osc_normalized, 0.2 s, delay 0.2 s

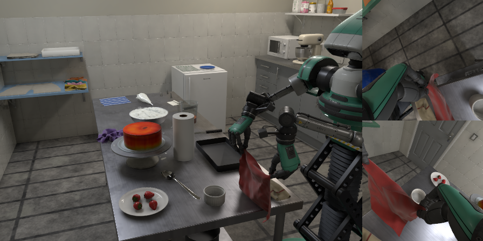R 532 -16 1038, -4 17 -99, 98 21 0, 0, tips 15 39 125, 20 52 126, 4 51 127, -13 47 122, -28 49 109. L 532 196 1039, 7 -57 -82, 17 -80 58, 0, tips 16 -42 125, 22 -51 126, 3 -48 125, -13 -47 121, -27 -49 109. Base. Camera 1152 1011 1594, -31 -89 -34, -94 33 -1

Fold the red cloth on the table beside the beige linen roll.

[0.000, 0.000, 0.000, 0.000, 0.000, 0.000, 1.00, 0.000, 0.000, 0.000, 0.000, 0.000, 0.000, 0.000, 0.000, 0.000, 0.000, 0.000, 0.000, 0.000, 0.000, 0.000, 0.000, 0.000, 0.000, 0.000, 0.000, 0.000, 0.99, 0.000, 0.000, 0.000, 0.000, 0.000, 0.000, 0.000, 0.000, 0.000, 0.000, 0.000, 0.000, 0.000, 0.000, 0.000, 0.000, 0.000, 0.000]
